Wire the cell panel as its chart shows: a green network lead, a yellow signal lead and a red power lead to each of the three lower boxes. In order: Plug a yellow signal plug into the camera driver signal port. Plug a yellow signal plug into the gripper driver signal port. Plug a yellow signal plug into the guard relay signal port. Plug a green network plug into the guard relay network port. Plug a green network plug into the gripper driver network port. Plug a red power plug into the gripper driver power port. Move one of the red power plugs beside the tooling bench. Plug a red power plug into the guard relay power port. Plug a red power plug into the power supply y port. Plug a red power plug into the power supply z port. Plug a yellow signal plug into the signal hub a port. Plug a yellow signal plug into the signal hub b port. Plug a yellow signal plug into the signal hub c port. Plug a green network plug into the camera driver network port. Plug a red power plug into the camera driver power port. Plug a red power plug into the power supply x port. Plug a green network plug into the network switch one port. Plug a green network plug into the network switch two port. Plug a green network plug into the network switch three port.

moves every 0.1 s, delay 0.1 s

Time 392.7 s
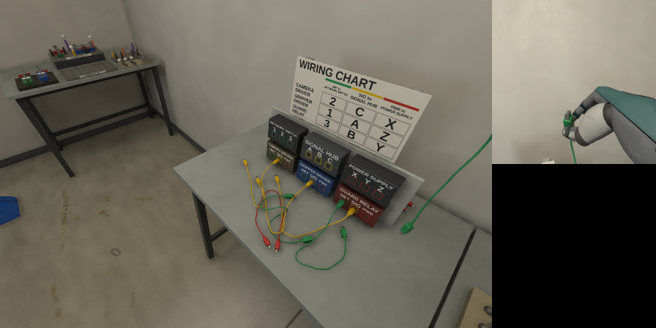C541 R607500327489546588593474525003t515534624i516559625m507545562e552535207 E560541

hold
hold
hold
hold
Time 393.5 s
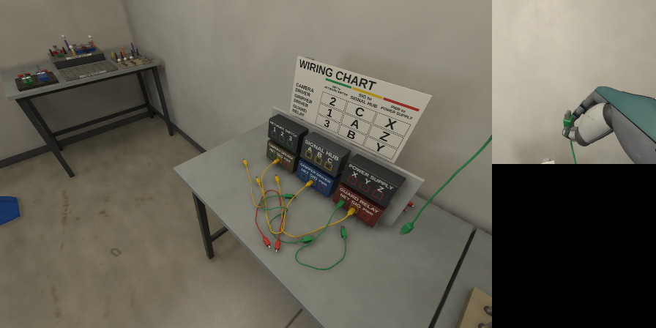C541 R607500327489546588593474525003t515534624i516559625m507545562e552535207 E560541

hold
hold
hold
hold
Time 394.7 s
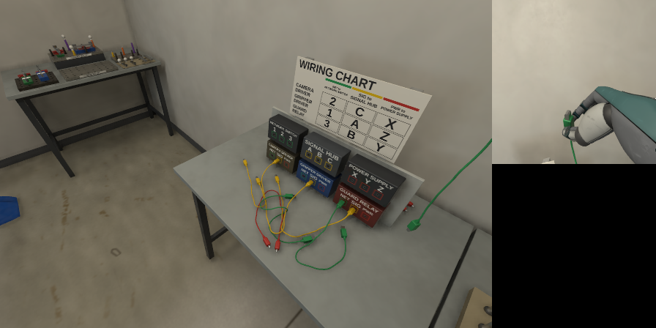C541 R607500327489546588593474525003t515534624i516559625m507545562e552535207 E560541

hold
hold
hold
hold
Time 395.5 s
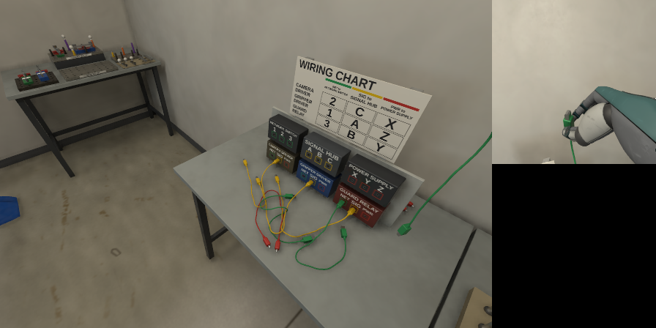C541 R607500327489546588593474525003t515534624i516559625m507545562e552535207 E560541

R488500507500497500500
R483501509500496500500
R479501510500495500500
R476502511500494500500
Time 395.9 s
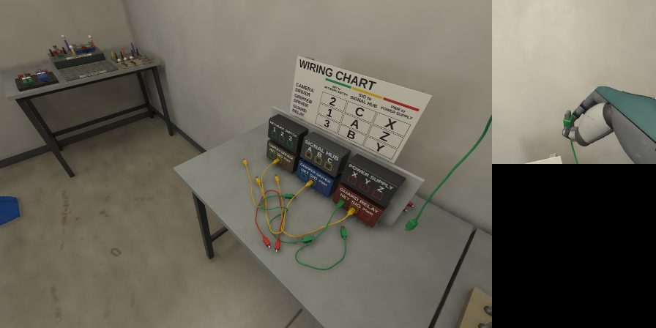C541 R602501330485546587592474530003t515534624i516559625m507545562e552535207 E560541

R474501511500494500500
R474501511500494500500
R474501509500494500500
R473501508499494500500
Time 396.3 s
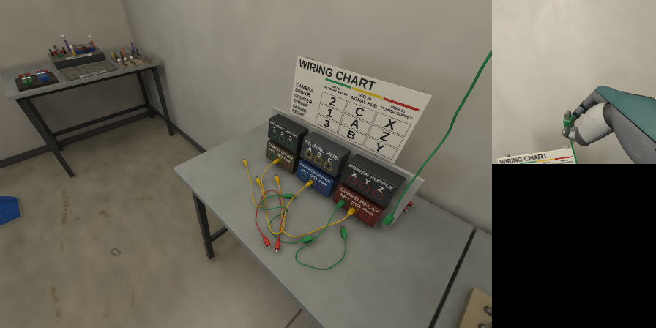C541 R591501334477546586589474538003t515534624i516559625m507545562e552535207 E560541

R473501508499494500500
R473501509500494500500t500516495
R471501509500493500500
R470500507500493501500
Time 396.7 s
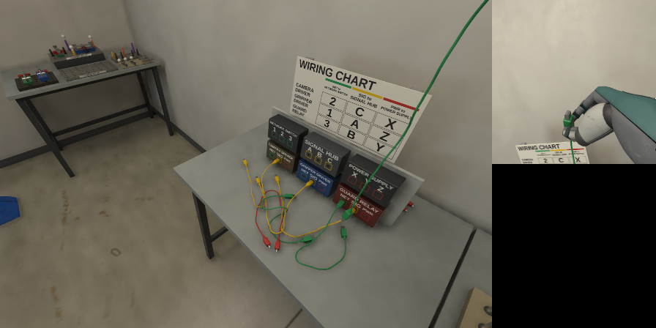C541 R580502337470547583585474545003t514534624i516559625m507545562e552535208 E560541

R471500506500494501500
R472501505500494500500t503517494i503485494
R472500504500494500500
R472499504500494500500
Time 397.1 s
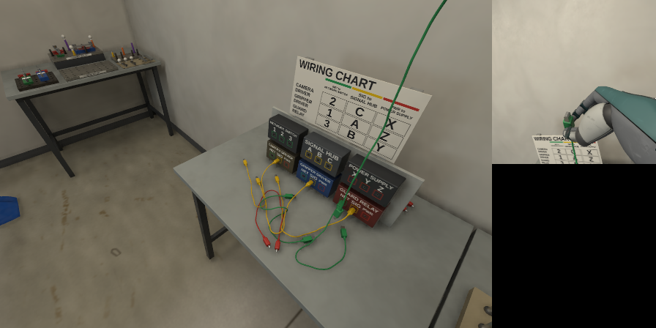C541 R568502340463547580581474553003t514534624i516559625m507545562e552535208 E560541

R474499503500494500500
R477500502500495500500
R482500501500496500500
R487500501500497500500
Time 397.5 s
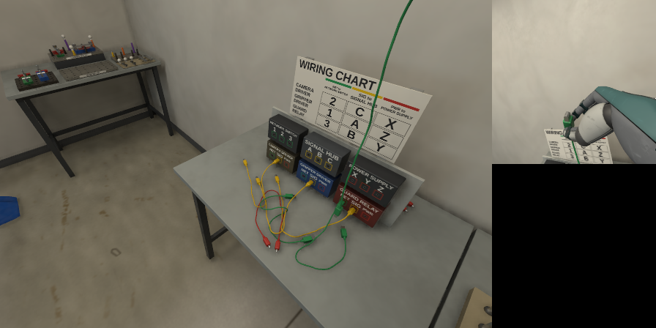C541 R558502341457547577577474559003t514534624i517559625m507545562e551535208 E560541

R493500501
R497500501
hold
hold
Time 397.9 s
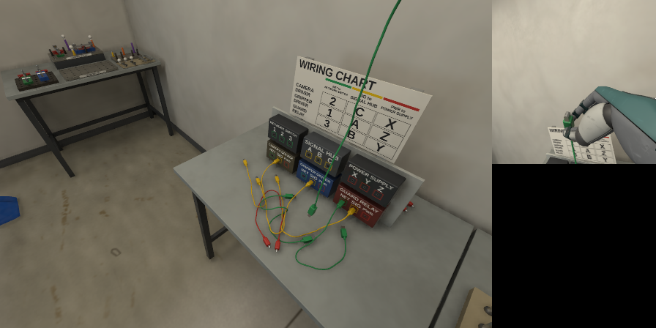C541 R556502341456547576576474560003t514534624i517559625m507545562e551535208 E560541

hold
hold
Rt504517494
B499500497
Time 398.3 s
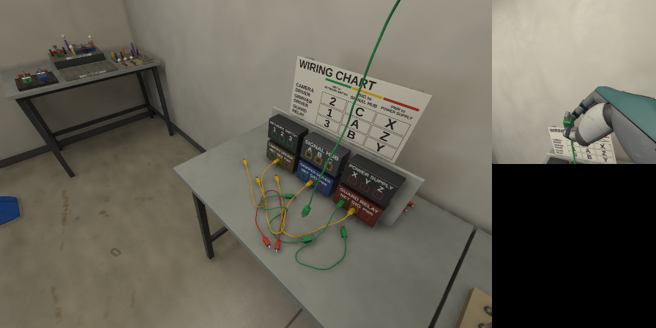C541 R556502341455547576576474560003t514534624i517559625m507545562e551535208 E560541

B497500491
B495500483
B492500475
B490500468
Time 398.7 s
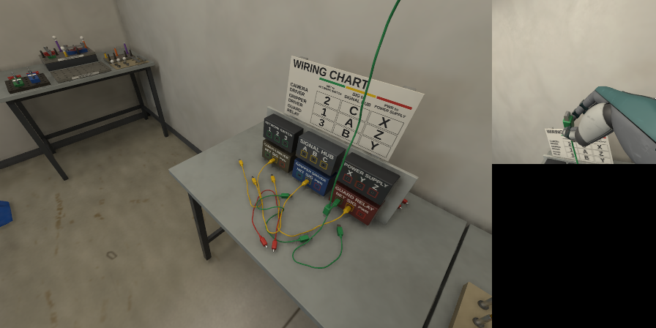C541 R556502341455547576576474560003t515534624i517559625m507545562e552535209 E560541

R500500499 B487500461
B485501455
B483501448
B482501443
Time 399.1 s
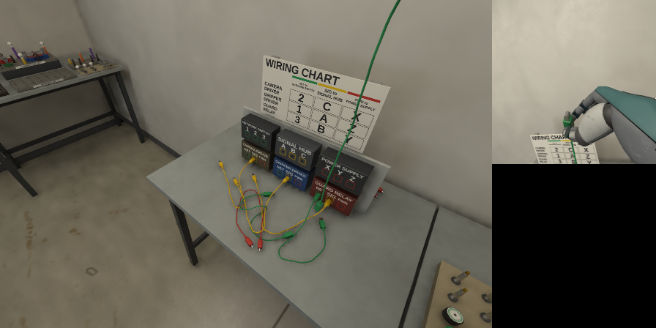C541 R556502341456547576576474560003t515534624i517559625m507545562e552535209 E560541

R501500500 B480501438
B478501432
B477502428
B476502423
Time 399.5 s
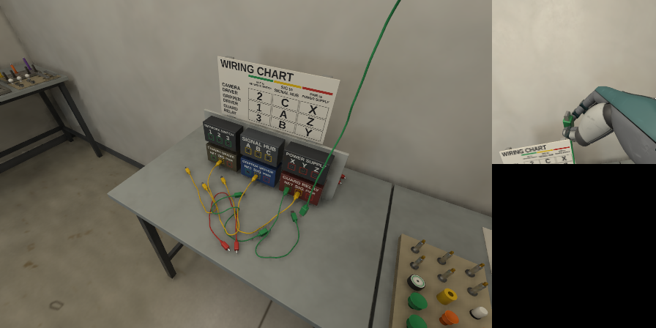C541 R556502341456547576576474560003t515534624i517559625m507545562e552535209 E560541

R501500500 B474502421
Rt505517494 B473502419
R500499499 B472502416
B472502414
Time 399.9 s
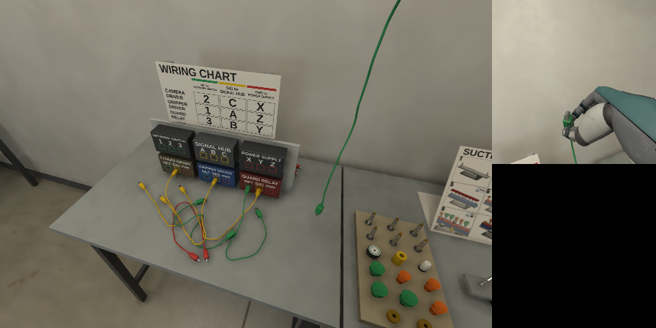C540 R556502341456547576576474560003t516534624i517559625m507545562e552535210 E560541

B472503413
B472503412
B472503414
Rt501517494 B472503416
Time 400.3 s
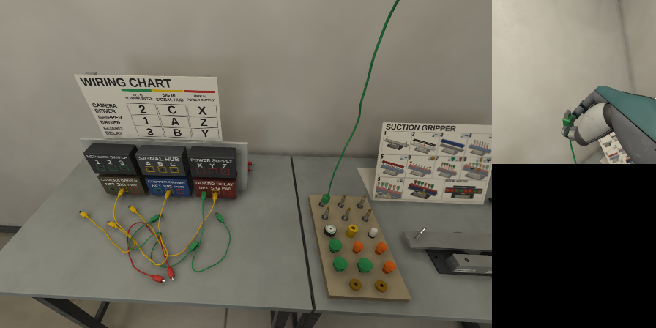C541 R556502341456547576576474560003t517534624i517559625m507545562e552535210 E560541

B473503417
B474502419
B474502422
B475502424
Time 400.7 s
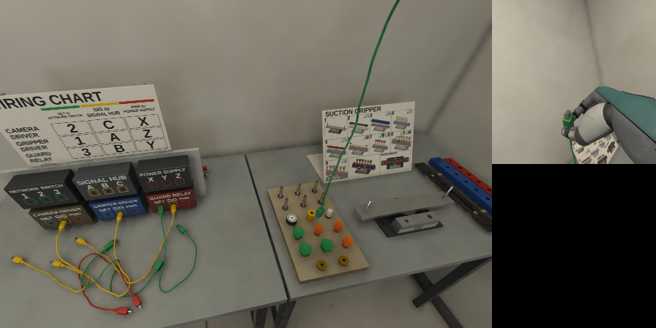C541 R556502341456547576576474560003t517534624i517559625m507545562e552535209 E560541

B477502428
B479502433
B480502437
R500500500 B481502443
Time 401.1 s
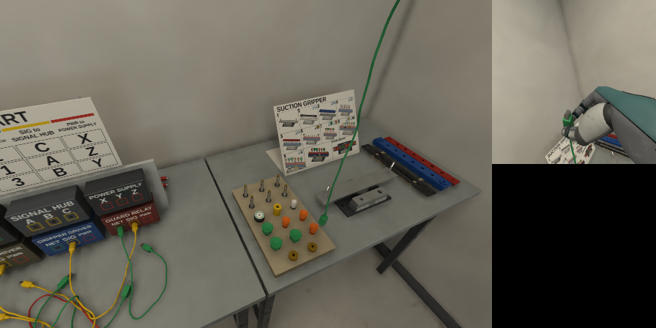C541 R556502341456547576576474560003t517534624i517559625m507545562e552535209 E560541

B484502450
B486501456
B488501462
R500500500 B490501468
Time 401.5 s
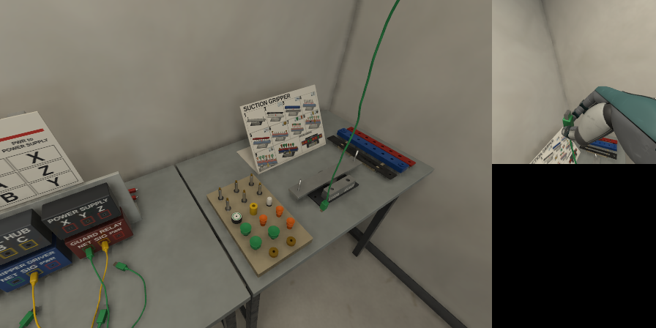C541 R556502341456547576576474560003t516534624i517559625m507545562e552535209 E560541

B492501475
R500500500 B495501483
R499500500 B497501490
hold
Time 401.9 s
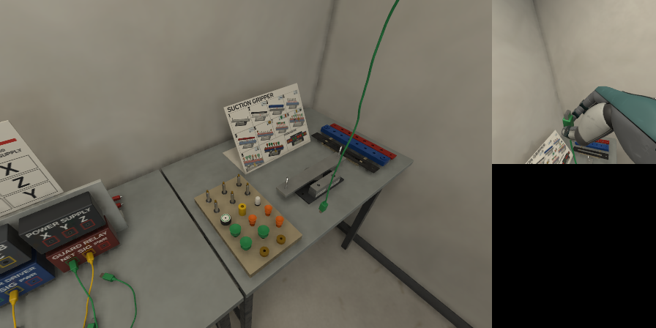C541 R556502341456547576576474560003t516534624i517559625m507545562e552535208 E560541

B497501498
B493501499
B487501500
B483501502
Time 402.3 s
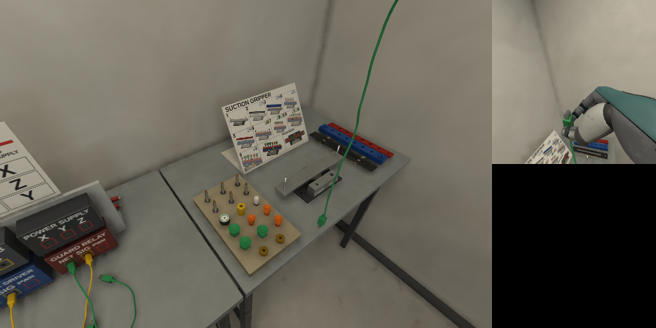C541 R556502341455547576576474560003t516534624i517559625m507545562e552535208 E560541

B478501504
B474501505
B470500507
B466500508
